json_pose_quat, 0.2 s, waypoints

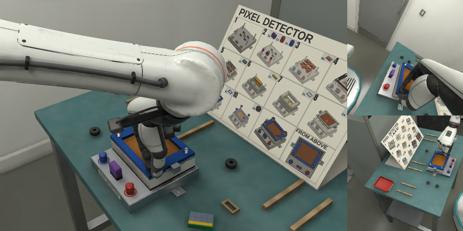R 457 -124 96, 0 0 -100, 42 91 0, 17, tips 22 40 177, 21 93 178, 9 64 90, -14 60 80, -31 59 73. Base. Camera 68 -517 611, 61 52 -59, 64 -77 -2
{"arm": {"position": [0.457, -0.124, 0.096], "rotation": [0.001, 0.217, 0.976, -0.001], "gripper": 0.017, "thumb": [0.022, 0.040, 0.177], "index": [0.021, 0.093, 0.178], "middle": [0.009, 0.064, 0.090], "ring": [-0.014, 0.060, 0.080], "little": [-0.031, 0.059, 0.073]}, "base": [0.000, 0.000, 0.000]}

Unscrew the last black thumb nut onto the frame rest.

{"arm": {"gripper": 0.023, "thumb": [0.022, 0.036, 0.177], "index": [0.021, 0.096, 0.178], "middle": [0.009, 0.063, 0.095], "ring": [-0.014, 0.058, 0.088], "little": [-0.030, 0.056, 0.081]}}
